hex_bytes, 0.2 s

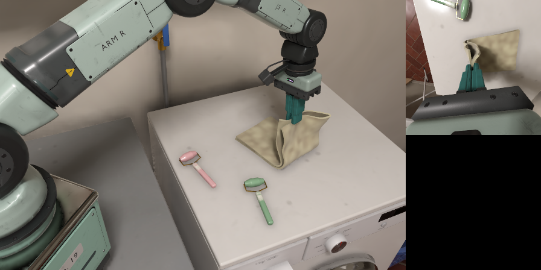R 219 561 714, 7 99 -9, -63 11 77, 5. Camera 701, 0 66 76, 100 0 0

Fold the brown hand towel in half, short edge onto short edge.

7F59BF81F9777F9820F30
